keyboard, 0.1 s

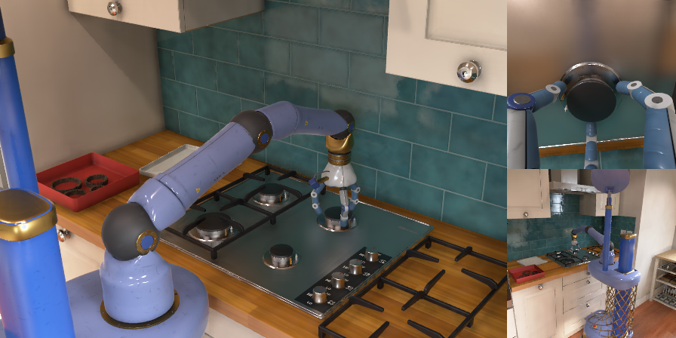R 198 856 1556, 0 100 0, -16 0 99, 84, tips 0 -50 147, 43 25 147, -43 25 147. Base. Camera 882, -1 42 91, 100 3 0

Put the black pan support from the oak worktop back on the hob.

> r2
